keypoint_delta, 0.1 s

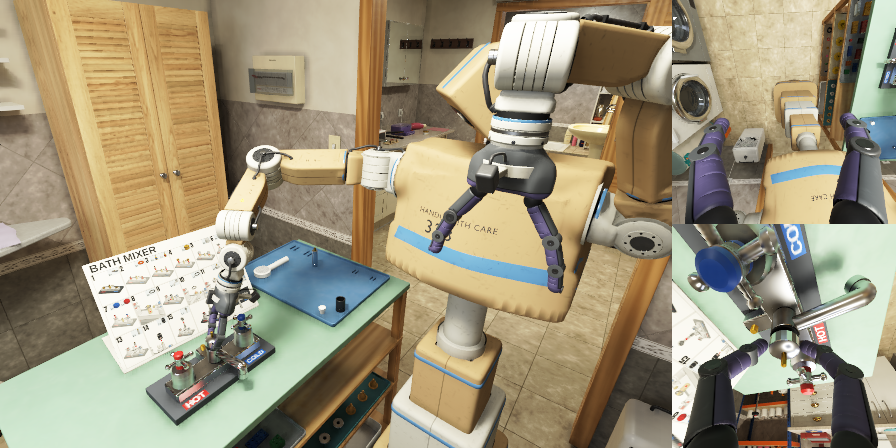R -300 640 731, -31 94 -14, 43 1 -90, 37, tips 0 -27 146, 0 27 146. L 200 230 410, -1 100 -1, -78 0 63, 126, tips 0 75 146, 0 -74 147. Base. Camera 759, 0 40 91, 100 -1 0

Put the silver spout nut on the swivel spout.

R484497513504505464560504488t500496500i500504500 L500500501 B500500500
